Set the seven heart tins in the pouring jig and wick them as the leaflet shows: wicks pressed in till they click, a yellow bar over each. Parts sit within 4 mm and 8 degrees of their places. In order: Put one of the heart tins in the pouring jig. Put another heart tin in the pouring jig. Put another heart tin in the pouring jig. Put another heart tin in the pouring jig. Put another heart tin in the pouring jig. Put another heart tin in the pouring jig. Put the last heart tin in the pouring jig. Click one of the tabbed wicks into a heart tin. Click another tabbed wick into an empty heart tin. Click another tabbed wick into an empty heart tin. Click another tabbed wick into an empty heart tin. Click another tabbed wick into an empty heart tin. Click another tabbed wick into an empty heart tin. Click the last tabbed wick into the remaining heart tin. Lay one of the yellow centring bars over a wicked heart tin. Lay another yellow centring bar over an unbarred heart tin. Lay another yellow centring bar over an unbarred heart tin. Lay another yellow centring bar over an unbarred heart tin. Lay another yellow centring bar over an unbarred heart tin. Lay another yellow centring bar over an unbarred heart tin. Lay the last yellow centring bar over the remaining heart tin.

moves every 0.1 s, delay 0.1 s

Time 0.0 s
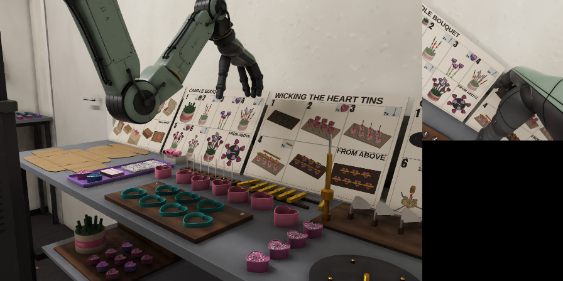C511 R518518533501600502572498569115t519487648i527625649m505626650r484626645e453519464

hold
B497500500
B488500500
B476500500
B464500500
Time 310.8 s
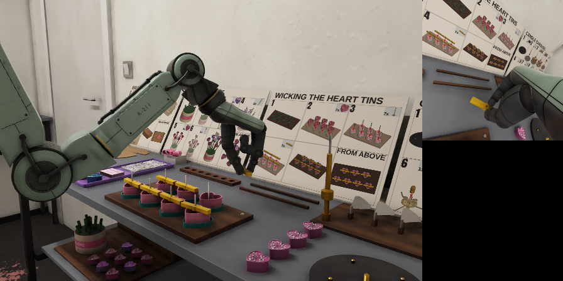C511 R518556458510600502597490520000t519543649i522569650m508554576r487552568e418548416

R479500494500483501500
R481500493500484501500
R482500492500485501500
R483501493500487501500
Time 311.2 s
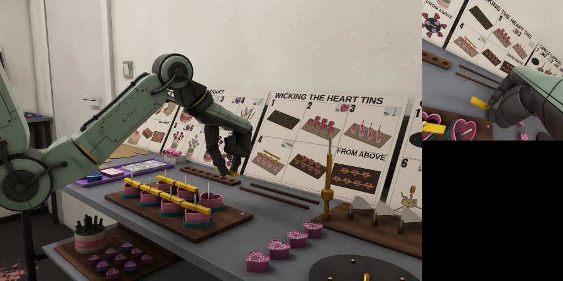C511 R509556456509600505589490545000t519543649i522569650m508554576r487552568e412550411

R486501495500488501500
R489502498500490501500
R492502498500492500500
R493503498500494500500
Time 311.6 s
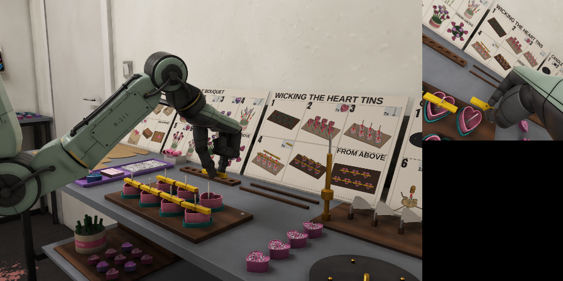C511 R502556454507600506579491560000t519543649i522569650m508554576r487552568e409551409

R494505498500497501500
R497506498500499501500
R499506499
Rt502508497r500500499
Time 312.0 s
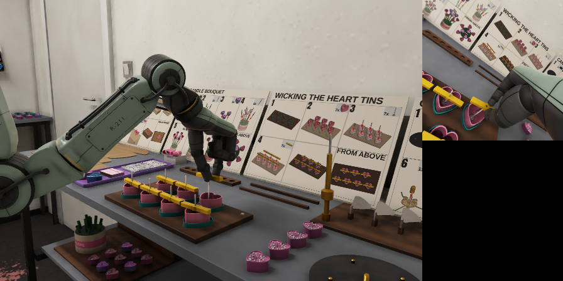C511 R500558454507600506575491565000t519543649i522569650m508554576r487552568e407551408

R500501500
hold
hold
hold
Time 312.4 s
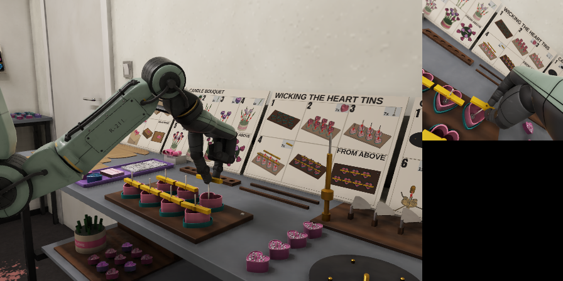C511 R500559453506600506575491565000t519543648i521569650m508554576r487552567e407551407

R499501501500501500500
R498503501500503500500
R498504500
R499504500
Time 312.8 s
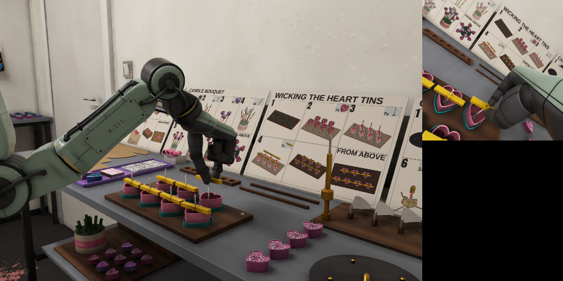C511 R500560454506600506577491564000t519543648i521569650m508554576r487552567e406552407

R500504500
R501504500
R500504500
R500504500
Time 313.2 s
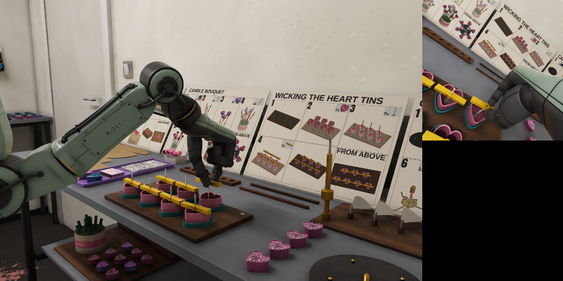C511 R500562454507600506577491563000t519543648i521569650m508554576r487552567e405552407

R500505501
R500505500
R500505500
R500504500
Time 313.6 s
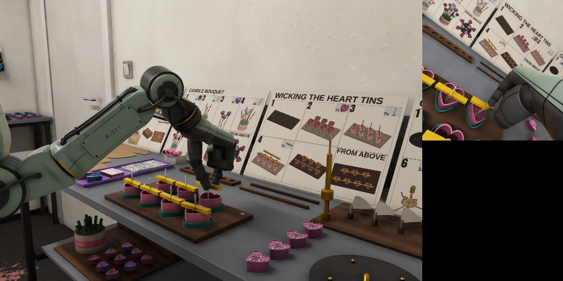C511 R500564454507600506577491563000t519543648i521569650m508554576r487552567e404552407

R499504500
R500505500
R500506500
R500505500
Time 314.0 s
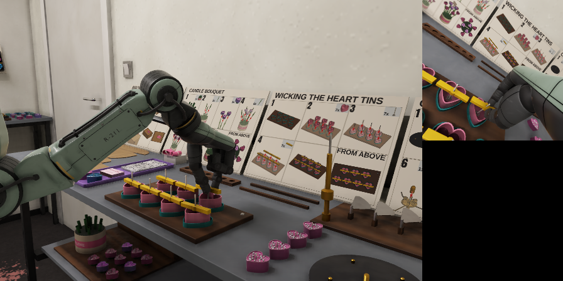C511 R499566454506600506577491563000t519543648i521569650m508554576r487552567e402552407

R500504500
R500503500
hold
hold
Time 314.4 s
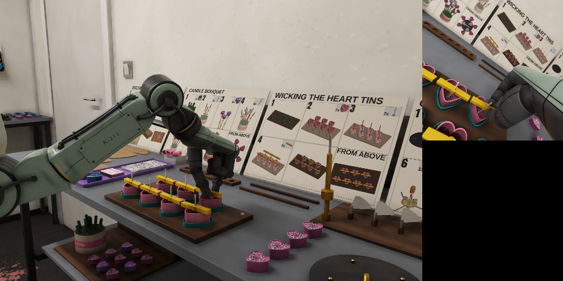C511 R500568454507600506577491563000t519543648i522569650m508554576r487552567e402552406

hold
Rt501504499i501495498
Rt500501500i500499500
Rt500499500i500501500
hold
